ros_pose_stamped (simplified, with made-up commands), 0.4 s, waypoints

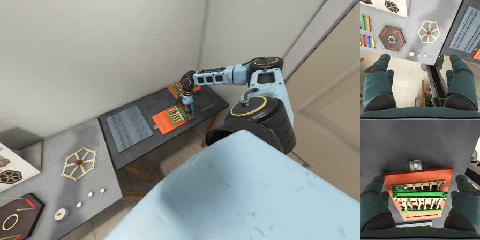R 404 -411 830, -1 15 -99, -95 31 5, 112, tips 19 -75 126, 19 75 126, -19 75 126, -19 -75 126. L 533 249 1180, 0 0 -100, 0 -100 0, 112, tips 19 66 131, 19 -66 131, -19 -66 131, -19 66 131. Base. Head -47 57. Camera 102 -52 1431, 38 -40 -84, -73 -69 0
right_pose: {position: {x: 0.4045, y: -0.4110, z: 0.8303}, orientation: {x: -0.584, y: 0.808, z: 0.062, w: 0.041}}
right_gripper: {position: 0.1117}
right_thumb: {thumb_x: 0.0186, thumb_y: -0.0750, thumb_z: 0.1258}
right_index: {index_x: 0.0186, index_y: 0.0750, index_z: 0.1259}
right_middle: {middle_x: -0.0186, middle_y: 0.0750, middle_z: 0.1259}
right_ring: {ring_x: -0.0186, ring_y: -0.0748, ring_z: 0.1258}
left_pose: {position: {x: 0.5332, y: 0.2487, z: 1.1801}, orientation: {x: -1.000, y: 0.000, z: 0.001, w: 0.000}}
left_gripper: {position: 0.1117}
left_thumb: {thumb_x: 0.0186, thumb_y: 0.0661, thumb_z: 0.1310}
left_index: {index_x: 0.0186, index_y: -0.0661, index_z: 0.1310}
left_middle: {middle_x: -0.0186, middle_y: -0.0661, middle_z: 0.1310}
left_ring: {ring_x: -0.0186, ring_y: 0.0661, ring_z: 0.1310}
base: {forward: 0.0000, left: 0.0000, turn_left: 0.000}
head: {pan: -0.814, tilt: 0.987}

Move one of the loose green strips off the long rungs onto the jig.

right_pose: {position: {x: 0.4046, y: -0.4113, z: 0.8307}, orientation: {x: -0.584, y: 0.808, z: 0.062, w: 0.041}}
right_gripper: {position: 0.1094}
right_thumb: {thumb_x: 0.0186, thumb_y: -0.0630, thumb_z: 0.1308}
right_index: {index_x: 0.0186, index_y: 0.0630, index_z: 0.1309}
right_middle: {middle_x: -0.0186, middle_y: 0.0630, middle_z: 0.1309}
right_ring: {ring_x: -0.0186, ring_y: -0.0628, ring_z: 0.1308}
left_pose: {position: {x: 0.5333, y: 0.2486, z: 1.1800}, orientation: {x: -1.000, y: 0.000, z: 0.001, w: 0.000}}
head: {pan: -0.813, tilt: 0.987}
